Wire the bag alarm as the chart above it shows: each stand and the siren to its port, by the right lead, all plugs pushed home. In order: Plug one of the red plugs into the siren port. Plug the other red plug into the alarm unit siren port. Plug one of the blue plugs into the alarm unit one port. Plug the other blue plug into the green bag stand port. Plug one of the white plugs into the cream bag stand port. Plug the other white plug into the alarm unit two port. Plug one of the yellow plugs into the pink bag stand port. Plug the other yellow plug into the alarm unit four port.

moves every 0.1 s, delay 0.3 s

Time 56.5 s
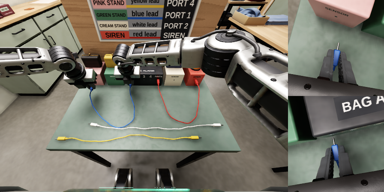C550 R481601354500594534600500499011e545533307 L433598344497594534600500508011e384526278 E500550

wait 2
R499500501
hold
R500500501
R501500502
R501500503
R500500503
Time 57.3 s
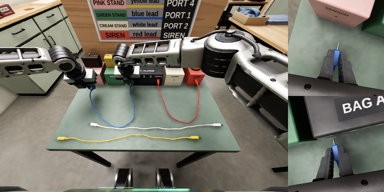C550 R481601354500594534600500499011e545533307 L433598344497594534600500508011e384526278 E500550

R499499502
R500499502
R500500503
hold
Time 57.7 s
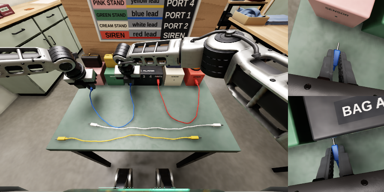C550 R481601355500594534600500499011e544533307 L433598344497594535600500508011e384526278 E500550

R500500503
hold
R500500503
R500500504
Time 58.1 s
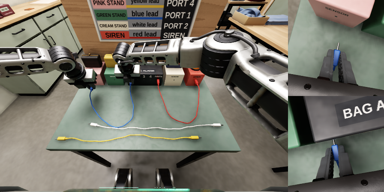C550 R481601356500594534600500499011e544533307 L433598344497594535600500508011e384526278 E500550

hold
R500500503
R500501504
R500501504
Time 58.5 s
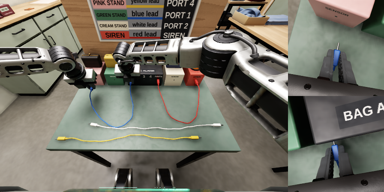C550 R481601357500594534600500499011e544533307 L433598344497594535600500508011e384526278 E500550

R500501504
R500501505
R500501506
R500501507
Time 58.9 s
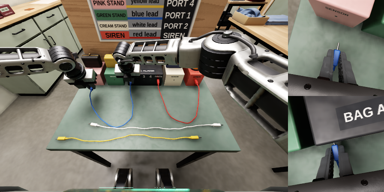C550 R481601357500594534600500499011e543533307 L433598344497594535600500508011e384526278 E500550

hold
R500501507
R500501506
R500501506
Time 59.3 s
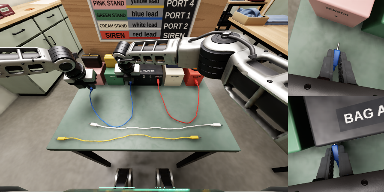C550 R481601358500594533600500499011e543534307 L433598344497594535600500508011e384526278 E500550

R500501506
R500501507
R500501508
R500502508
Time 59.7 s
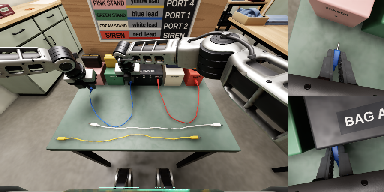C550 R481601359500594533600500499011e542534307 L433598344497594535600500508011e384526278 E500550

R500502509
R500502510 L500501501
R500502511
R500502502501500500500
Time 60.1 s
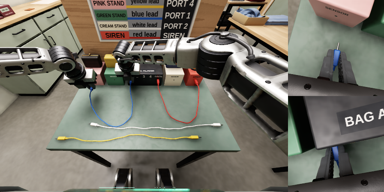C550 R481601359501594533600500499011e542534307 L433598344497594535600500508011e384526278 E500550

hold
hold
hold
hold
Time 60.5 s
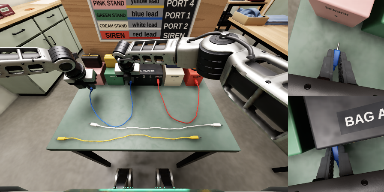C550 R481601359501594533600499499011e542533306 L433598344497594534600500508011e384526278 E500550

hold
R499501501501499501500
hold
R499501500
R499501499
R499501498
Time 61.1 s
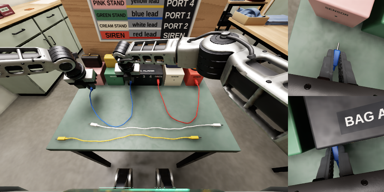C550 R481601359500594534600500500011e543533307 L433598344497594535600500508011e384526278 E500550

R499502498
hold
R499502498499500500500
hold
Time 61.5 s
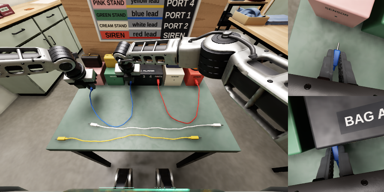C550 R481601358500594535600500500011e543533307 L433598344497594534600500508011e384526278 E500550

hold
hold
hold
hold
R500500500500500500500
hold
hold
hold
R500500500500500500515
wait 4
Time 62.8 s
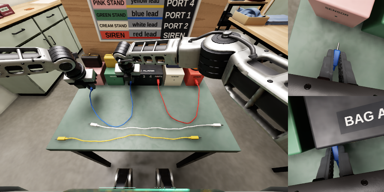C550 R481601359500594535600500499026e543533307 L433598344497594534600500508011e384526278 E500550

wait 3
R500497498
R499494496499500500500
R500492495499501500500 L500500501
R500491495
R501490496500502500500
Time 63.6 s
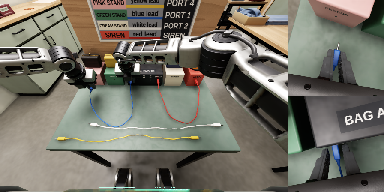C550 R481600358500594534600500499026e543533307 L433598344497594534600500508011e384526278 E500550

R501489495499503500500 L500500501
R502490494499503500500
R502491494500503500500
R503493493500505500500
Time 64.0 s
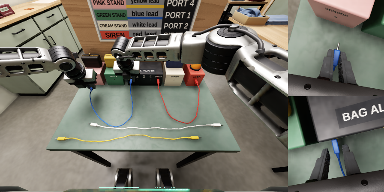C550 R481595355501594533600500496026e544530307 L433598345497594534600500508011e384526278 E500550

R505495491500506500500 L501500500
R511496489500507500500 L501500501
R518496488500509500504 L501500501
R524496487500512500500
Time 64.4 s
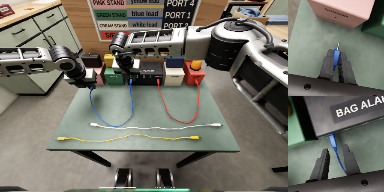C550 R482592352503594533599500489026e546527307 L433598345497594534600500508011e385526278 E500550

R529497486499514499500 L502500500
R534498485499515499497
R538498483500516500500 L502500500
R541497481500518500500 L502500501
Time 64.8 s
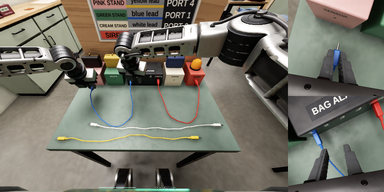C550 R493590346509594532596500472030e555525307 L433598345497594534600500508011e385526279 E500550

R543496481499518499500 L503500501
R544497481499518499500 L504500500
R543498481500518500500 L506500500500501500500
R541499481500517500504 L507500501
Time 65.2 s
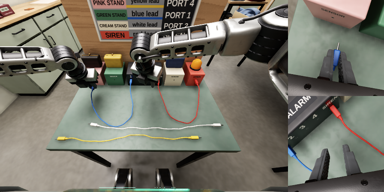C550 R511589338518594529586500448027e569522306 L434599345497594534600500508011e386526279 E500550

R538499481499516499500 L508501501
R535501481499516499500 L509502501500501500500
R533502481500515500500 L509501501
R532503482500514500500 L510501501500501500500
